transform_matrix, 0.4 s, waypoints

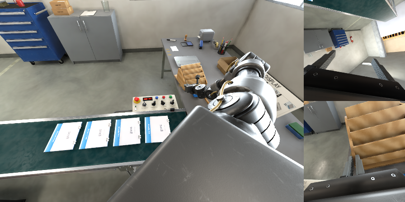R 413 -775 48, 74 -45 -49, -52 -86 1, 9. L 586 221 384, 96 15 -22, -2 85 52, 110. Base. Head -46 49. Camera 105 -57 688, 46 -47 -75, -72 -70 0
right matrix: 0.423 -0.517 0.744 0.413 -0.247 -0.856 -0.454 -0.775 0.872 0.008 -0.490 0.048; gripper: 0.009
left matrix: -0.270 -0.016 0.963 0.586 0.498 0.853 0.154 0.221 -0.824 0.521 -0.222 0.384; gripper: 0.110
base: 0.000 0.000 0.000
head: -0.801 0.850

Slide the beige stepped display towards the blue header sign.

right matrix: 0.423 -0.519 0.742 0.413 -0.259 -0.855 -0.450 -0.775 0.868 -0.002 -0.496 0.049; gripper: 0.034
left matrix: -0.270 -0.017 0.963 0.587 0.498 0.854 0.154 0.221 -0.824 0.521 -0.222 0.384
base: 0.000 0.000 0.001
